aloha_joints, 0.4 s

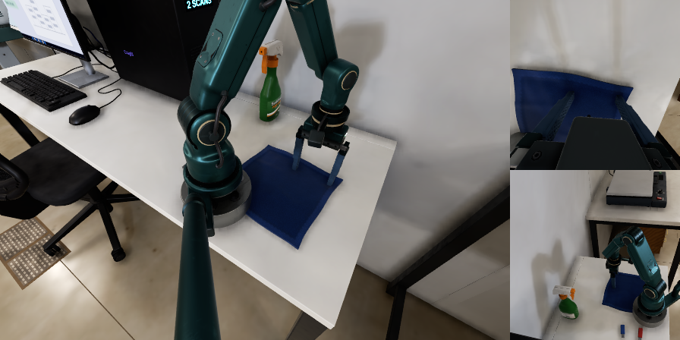R joints -16 25 125 0 32 -29, 231 23 15, -2 -1 -100, 70 -71 -1, 80. Camera 17 -321 408, 14 69 -71, 98 -20 0
[-0.277, 0.429, 2.178, -0.004, 0.559, -0.499, 1.00]

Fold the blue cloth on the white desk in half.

[-0.323, 0.679, 1.692, 0.004, 0.782, -0.460, 1.00]
